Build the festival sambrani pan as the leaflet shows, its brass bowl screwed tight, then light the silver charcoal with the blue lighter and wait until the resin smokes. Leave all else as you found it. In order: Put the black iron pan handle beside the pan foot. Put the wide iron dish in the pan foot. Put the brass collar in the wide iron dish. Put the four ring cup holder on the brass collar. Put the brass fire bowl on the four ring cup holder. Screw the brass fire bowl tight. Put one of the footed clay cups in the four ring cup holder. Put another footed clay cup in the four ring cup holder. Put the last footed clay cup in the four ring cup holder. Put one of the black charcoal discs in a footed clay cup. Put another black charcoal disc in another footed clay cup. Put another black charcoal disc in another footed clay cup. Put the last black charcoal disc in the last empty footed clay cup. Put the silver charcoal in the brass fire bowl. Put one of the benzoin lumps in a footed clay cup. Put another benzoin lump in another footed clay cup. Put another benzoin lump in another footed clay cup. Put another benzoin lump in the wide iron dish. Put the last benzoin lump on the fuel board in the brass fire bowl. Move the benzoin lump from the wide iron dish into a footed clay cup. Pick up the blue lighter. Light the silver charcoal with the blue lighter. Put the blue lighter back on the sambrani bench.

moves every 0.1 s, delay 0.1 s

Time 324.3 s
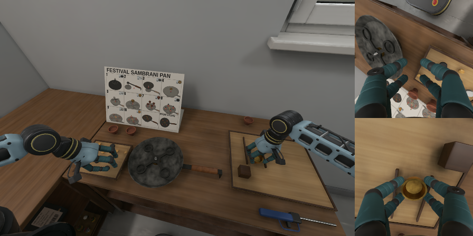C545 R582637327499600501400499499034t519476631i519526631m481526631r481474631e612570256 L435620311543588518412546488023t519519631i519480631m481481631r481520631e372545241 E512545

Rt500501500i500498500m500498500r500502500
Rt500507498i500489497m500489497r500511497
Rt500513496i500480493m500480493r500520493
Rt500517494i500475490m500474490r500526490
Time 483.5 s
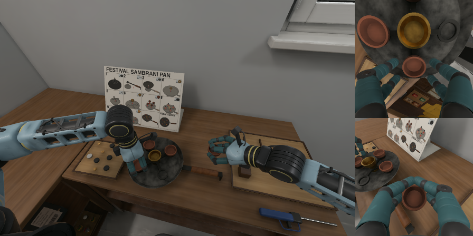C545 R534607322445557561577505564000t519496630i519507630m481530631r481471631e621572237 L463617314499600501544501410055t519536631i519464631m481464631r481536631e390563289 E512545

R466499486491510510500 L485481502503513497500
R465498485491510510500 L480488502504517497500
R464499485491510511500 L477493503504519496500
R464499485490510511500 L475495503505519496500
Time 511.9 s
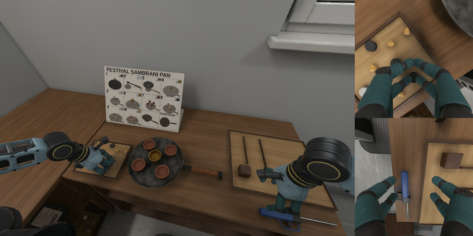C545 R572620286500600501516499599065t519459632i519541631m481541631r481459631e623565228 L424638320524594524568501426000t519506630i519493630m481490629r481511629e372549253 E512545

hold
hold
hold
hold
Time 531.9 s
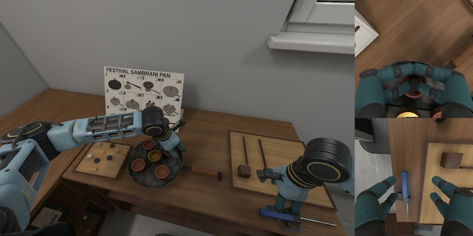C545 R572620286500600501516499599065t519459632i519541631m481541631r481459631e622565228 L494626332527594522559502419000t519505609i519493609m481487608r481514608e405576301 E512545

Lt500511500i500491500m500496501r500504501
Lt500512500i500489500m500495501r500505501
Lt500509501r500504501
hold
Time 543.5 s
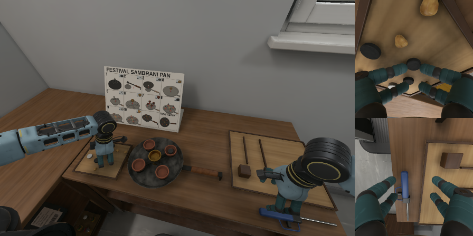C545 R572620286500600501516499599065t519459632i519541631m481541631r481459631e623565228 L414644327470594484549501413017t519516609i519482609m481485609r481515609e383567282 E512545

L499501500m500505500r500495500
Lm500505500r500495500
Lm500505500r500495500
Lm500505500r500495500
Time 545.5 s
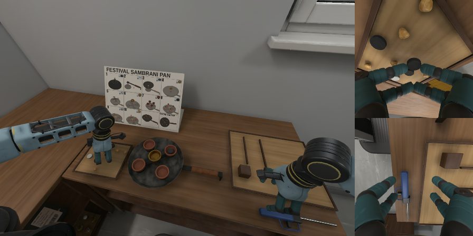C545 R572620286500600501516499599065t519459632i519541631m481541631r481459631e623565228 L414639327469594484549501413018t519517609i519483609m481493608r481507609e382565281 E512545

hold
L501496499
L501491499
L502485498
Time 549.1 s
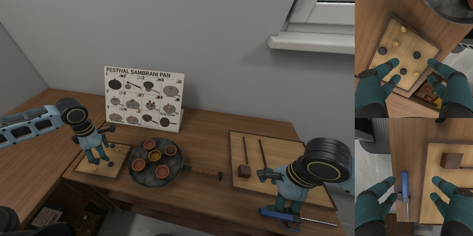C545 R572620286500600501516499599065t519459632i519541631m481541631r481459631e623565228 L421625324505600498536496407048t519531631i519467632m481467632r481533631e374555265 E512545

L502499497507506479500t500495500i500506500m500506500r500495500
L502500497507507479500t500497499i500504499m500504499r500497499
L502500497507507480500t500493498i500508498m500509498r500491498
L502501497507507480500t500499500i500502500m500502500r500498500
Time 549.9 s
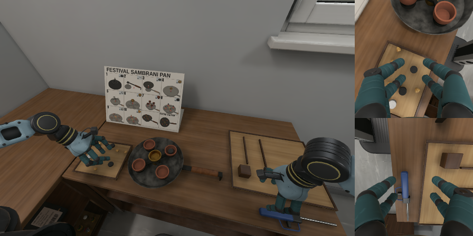C545 R572620286500600501516499599065t519459632i519541631m481541631r481459631e623565228 L424625323550586507520497402033t519524631i519475631m481476631r481525631e372548253 E512545

L501503498507507480500
L502505498506507480500
L503507498504508480500
L502511498503508481500
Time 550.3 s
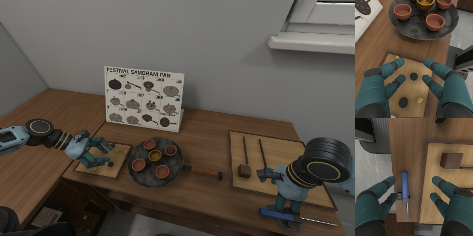C545 R572620286500600501516499599065t519459632i519541631m481541631r481459631e623565228 L425626322569572508512500401034t519525631i519475631m481475631r481525631e372550252 E512545

L502514498502509482500
L501515498501508484500
L500513499501507487500
L500510499501505490500
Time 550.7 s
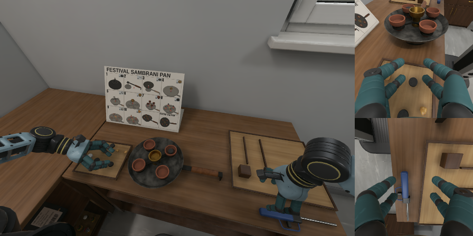C545 R572620286500600501516499599065t519459632i519541631m481541631r481459631e623565228 L425630322582557502502500400034t519525631i519475631m481475631r481525631e372554258 E512545

L500507499501503493500
L500504499501502496500
hold
hold
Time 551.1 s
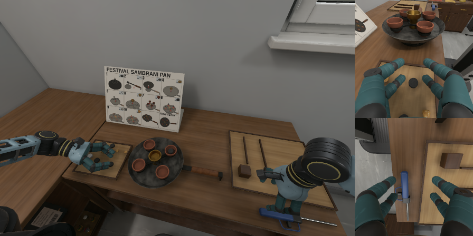C545 R572620286500600501516499599065t519459632i519541631m481541631r481459631e623565228 L425632322587550499498501400034t519525631i519475631m481475631r481525631e373557263 E512545

hold
hold
hold
L501500499
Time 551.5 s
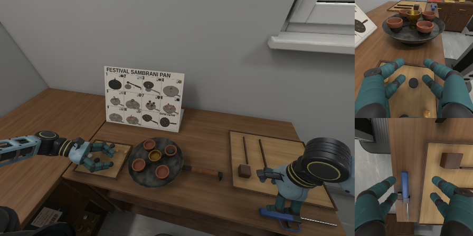C545 R572620286500600501516499599065t519459632i519541631m481541631r481459631e623565228 L425632322587550499498501400034t519525631i519475631m481475631r481525631e373557263 E512545

hold
hold
L501499499
hold
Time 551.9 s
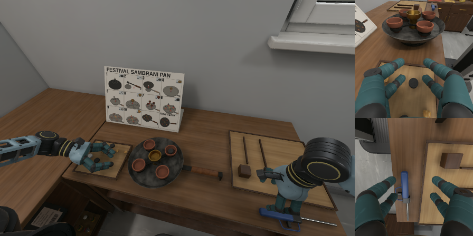C545 R572620286500600501516499599065t519459632i519541631m481541631r481459631e623565228 L425632322587550499498501400034t519525631i519475631m481475631r481525631e373557263 E512545

hold
L500501499
L500503499
L500507499
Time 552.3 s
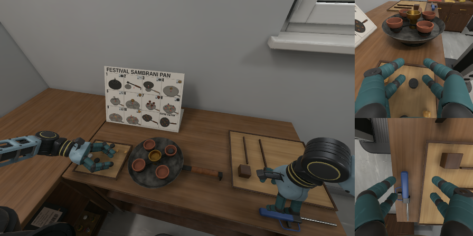C545 R572620286500600501516499599065t519459632i519541631m481541631r481459631e623565228 L425633322587550499498501400034t519525631i519475631m481475631r481525631e374557263 E512545

L500509500
L500509500
L500508499
L500506499
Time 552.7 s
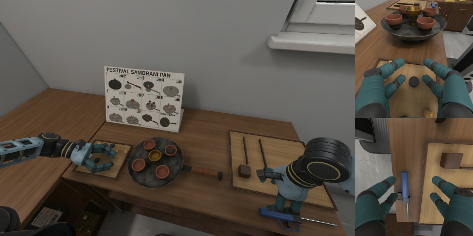C545 R572620286500600501516499599065t519459632i519541631m481541631r481459631e623565228 L425635322587550499498501400034t519525631i519475631m481475631r481525631e374558264 E512545

L500504499
hold
hold
hold
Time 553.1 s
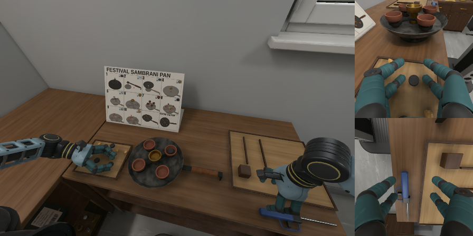C545 R572620286500600501516499599065t519459632i519541631m481541631r481459631e623565228 L425637322587550499498501400034t519525631i519475631m481475631r481525631e374559265 E512545

hold
L501500499
L501501499
L501503499
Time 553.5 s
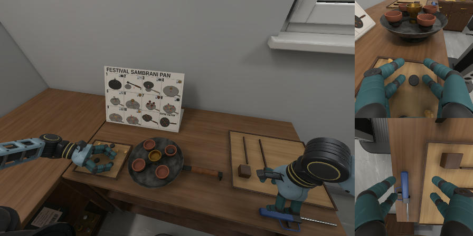C545 R572620286500600501516499599065t519459632i519541631m481541631r481459631e623565228 L425637322587550499498501400034t519525631i519475631m481475631r481525631e374559265 E512545

L500503499
L500503499
L500499499
hold
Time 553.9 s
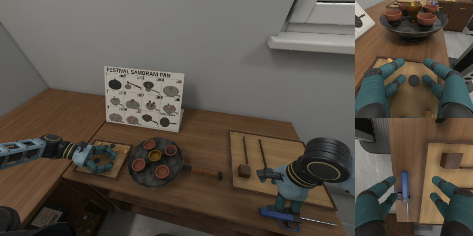C545 R572620286500600501516499599065t519459632i519541631m481541631r481459631e623565228 L425638322587550499498501400034t519525631i519475631m481475631r481525631e374559266 E512545

hold
hold
hold
hold
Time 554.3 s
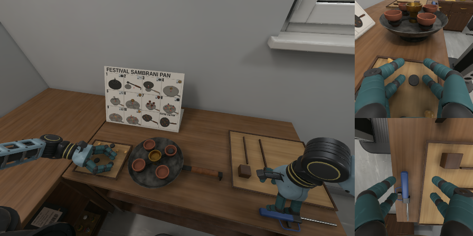C545 R572620286500600501516499599065t519459632i519541631m481541631r481459631e623565228 L425637322587550499498501400034t519525631i519475631m481475631r481525631e374559266 E512545

Lt500495500i500506500m500505500r500495500
hold
Lt500495500i500506500m500505500r500495500
Lt500495500i500506500m500505500r500495500
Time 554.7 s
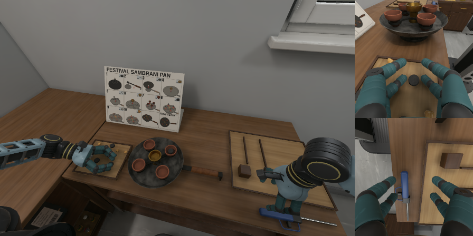C545 R572620286500600501516499599065t519459632i519541631m481541631r481459631e623565228 L425637322587550499498501400025t519521631i519479631m481479631r481521631e374559266 E512545

Lt500495500i500506500m500505500r500495500
Lt500495500i500506500m500505500r500495500
Lt500495500i500506500m500501500r500499500
Lt500495500i500506500m500500499
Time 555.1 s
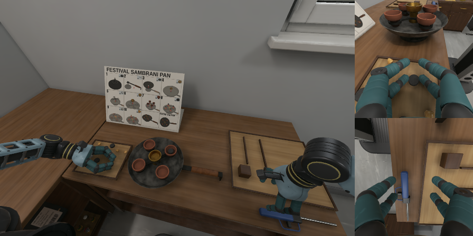C545 R572620286500600501516499599065t519459632i519541631m481541631r481459631e623565228 L425637322587550499498501400013t519515631i519486631m481482631r481518632e374559266 E512545

L500500499t500495500i500506500
Lt500494500i500506500
Lt500494500i500506500
Lt500495500m500500501
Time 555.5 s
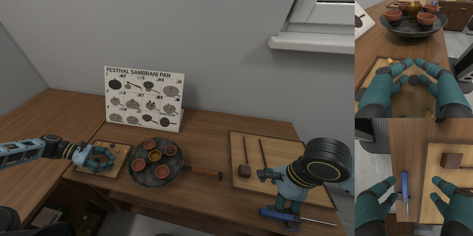C545 R572620286500600501516499599065t519459632i519541631m481541631r481459631e623565228 L425637322587550499498501400000t519508631i519493632m481482631r481518632e374559266 E512545

Lt500498498i500505497m500505499r500494498
Lr500493498
Lt500496498i500507497m500507498r500491498
hold
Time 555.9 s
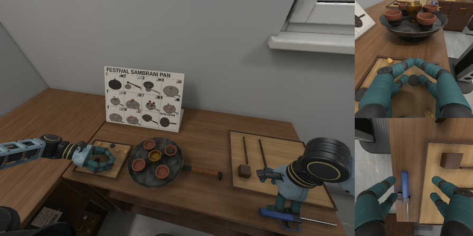C545 R572620286500600501516499599065t519459632i519541631m481541631r481459631e623565228 L425637322587550499498501400000t519507631i519494631m481482631r481517631e374559266 E512545

hold
hold
hold
hold
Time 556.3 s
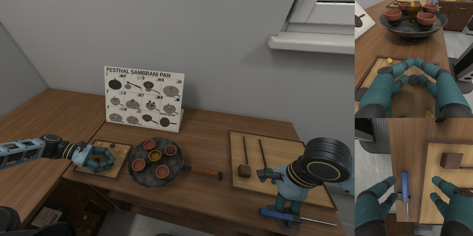C545 R572620286500600501516499599065t519459632i519541631m481541631r481459631e623565228 L425637322587550499498501400000t519507631i519494631m481482631r481516632e374559266 E512545

hold
hold
hold
hold
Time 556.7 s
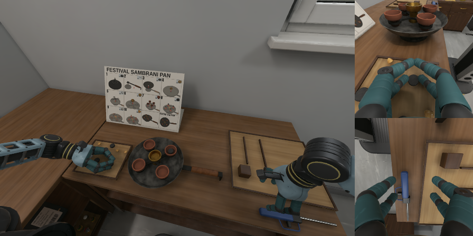C545 R572620286500600501516499599065t519459632i519541631m481541631r481459631e623565228 L425637322587550499498501400000t519507631i519494631m481482631r481516632e374559266 E512545

hold
hold
L500499499
L500497499
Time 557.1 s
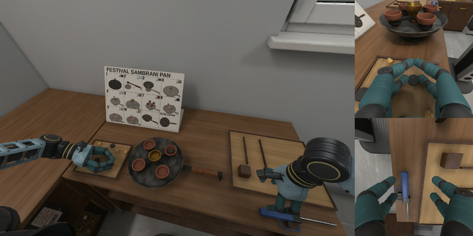C545 R572620286500600501516499599065t519459632i519541631m481541631r481459631e623565228 L425637322587550499498501400000t519507631i519494631m481482631r481516632e374559266 E512545

L501495499
L501493499
L501493499
L501493499
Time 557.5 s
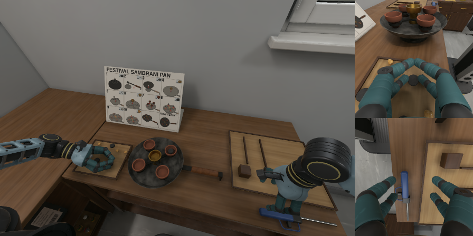C545 R572620286500600501516499599065t519459632i519541631m481541631r481459631e623565228 L425636322587550499498501400000t519507631i519494631m481482631r481516632e374559265 E512545

L500493499
L500494500
hold
hold
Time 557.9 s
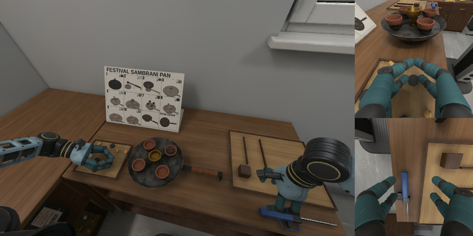C545 R572620286500600501516499599065t519459632i519541631m481541631r481459631e623565228 L425634322587550499498501400000t519507631i519494631m481482631r481516632e374558264 E512545

hold
hold
hold
hold
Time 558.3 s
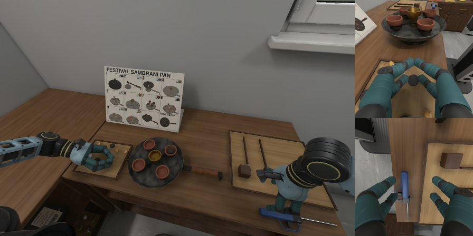C545 R572620286500600501516499599065t519459632i519541631m481541631r481459631e623565228 L425634322587550499498501400000t519507631i519494631m481482631r481516632e374558264 E512545

hold
hold
hold
hold
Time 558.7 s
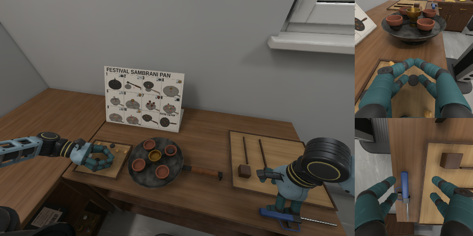C545 R572620286500600501516499599065t519459632i519541631m481541631r481459631e623565228 L425634322587550499498501400000t519507631i519494631m481482631r481516632e374558264 E512545

hold
hold
hold
hold
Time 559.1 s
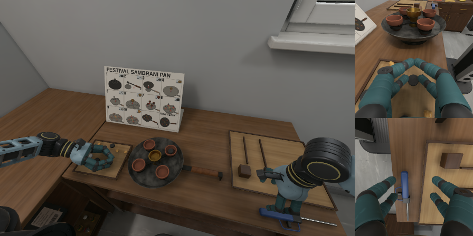C545 R572620286500600501516499599065t519459632i519541631m481541631r481459631e623565228 L425634322587550499498501400000t519507631i519494631m481482631r481516632e374558264 E512545

L502495498
L504490498500501500500
L506482497500502500500
L509475497500504500500
